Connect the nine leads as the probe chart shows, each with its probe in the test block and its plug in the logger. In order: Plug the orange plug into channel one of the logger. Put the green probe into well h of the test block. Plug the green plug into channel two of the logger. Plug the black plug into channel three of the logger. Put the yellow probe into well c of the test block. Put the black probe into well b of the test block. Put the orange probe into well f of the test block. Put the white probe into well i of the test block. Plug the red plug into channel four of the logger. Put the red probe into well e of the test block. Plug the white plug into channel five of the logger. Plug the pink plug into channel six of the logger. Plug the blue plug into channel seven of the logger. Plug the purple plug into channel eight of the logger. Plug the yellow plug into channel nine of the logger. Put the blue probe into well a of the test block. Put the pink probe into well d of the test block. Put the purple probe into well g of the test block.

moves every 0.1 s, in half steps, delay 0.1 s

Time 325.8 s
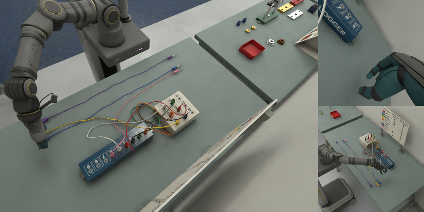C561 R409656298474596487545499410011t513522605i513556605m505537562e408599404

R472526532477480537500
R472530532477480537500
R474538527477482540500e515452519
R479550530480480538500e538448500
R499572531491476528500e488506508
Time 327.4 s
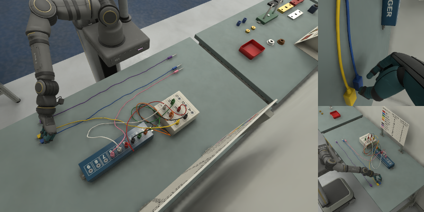C561 R398675306445571456563500422011t513522605i513556605m505537562e395607416

R502516493
R502520496
R503520497
R504518496
R504514493
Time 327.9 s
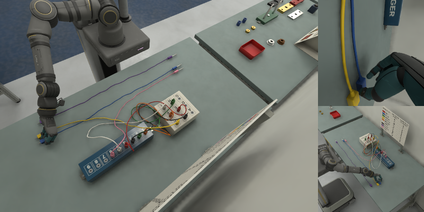C561 R398678305445571456563501423012t512522605i513556605m505537562e395610415

R504506496
R504506496
hold
Ri500502501
hold
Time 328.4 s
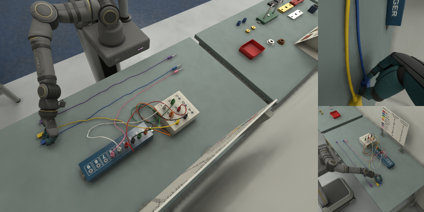C561 R399678304445571456563500422011t512522605i513554605m505537562e395611414

Ri500503501
Rt502501500i500504501
Rt501504499i500499500
Rt502510497i501493498m500500499
Rt502516496i502487496m500500497
hold
R501504501t502515495i503484494m500500497
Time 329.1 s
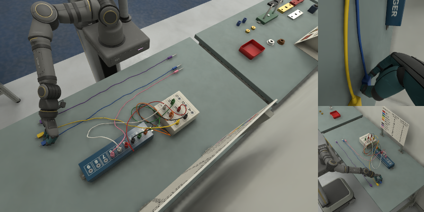C561 R399679304445571455563500423004t512528603i513552605m505537560e395611414

Ri503483494m500500497
Rt502516494i503481493
Rm500500497
Ri503482493
hold
Rm500500498
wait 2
R500496500m500501499
R500486500
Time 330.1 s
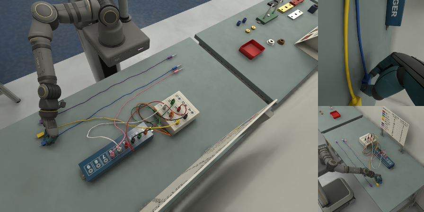C561 R399679304445571455563500423004t513528603i513552605m506537554e395611414

R504472502
R510460505t501510497i502487496m500500499
R514454509t500505499i501492498
R515452510
R512466510
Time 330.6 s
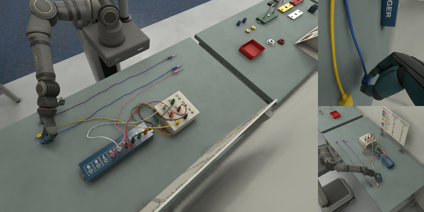C561 R400672305445571456563500423005t512527604i513552605m506538552e396604416

R508480506t501507498
hold
hold
R501500499
hold
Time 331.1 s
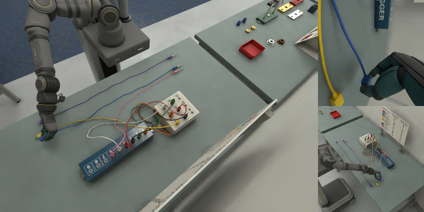C561 R401669306445571456563500422006t512526604i513552605m506538552e396602416

R503496497503500497500
R507488493506504492500
R513476488512508483500e533458477
R520462481516512477500
R526454475521514470500
R532452473522514465500
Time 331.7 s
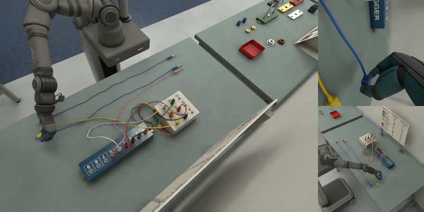C561 R403665304450579463560500420006t512526604i513552605m506538552e402596412

R536456474523514463500
R539462475524514461500
R538464476524516464500
R540466476524516464500
R540468476521516464500
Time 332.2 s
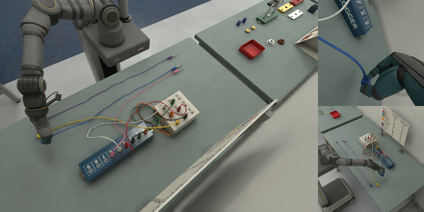C561 R411657300469593482551500414005t512526604i513551605m506538552e405601406

R542472477518518461500
R542476477514520462500
R542480477511522462500
R542482477511522462500
R543484476511522462500
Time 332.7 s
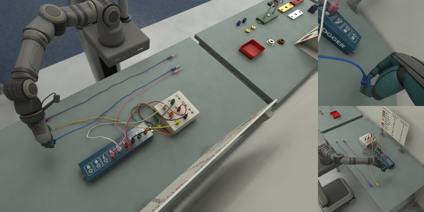C561 R420652296494600496538498408005t512526604i513551605m506538552e412605398

R543484476511522462500
R546484476510522464500
R547486478510524464500
R550484478508524462500
R552486479510524461500
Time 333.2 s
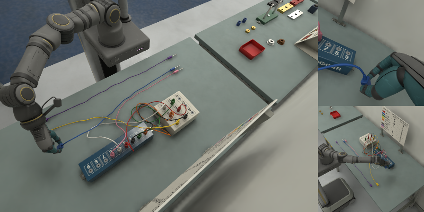C561 R430649291520598502523498403005t512526604i513551605m506538552e419609392

R553488481510522461500
R554492482508522462500
R557496482508522462500
R563498482506522462500
R568502485504522461500
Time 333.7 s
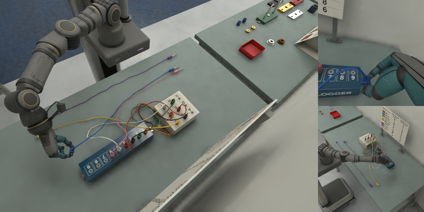C561 R441647287546589503507500400005t512526604i513551605m506538552e424612389

R571508488501522460500t501509497
R572512493500522459500t502511497i502490497e465516516
R574518494499522460500t502513496i502488496
R570524495499522460500t502514495i502486494
R560530494498518469500t501508498i501492497
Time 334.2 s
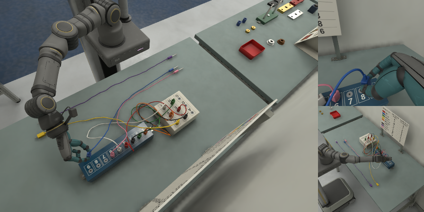C561 R457649285569573495491502400005t512527604i513551605m506538552e419614392

R544538494t501507498i501493498
R528534495
Ri501493498
R507510499
hold
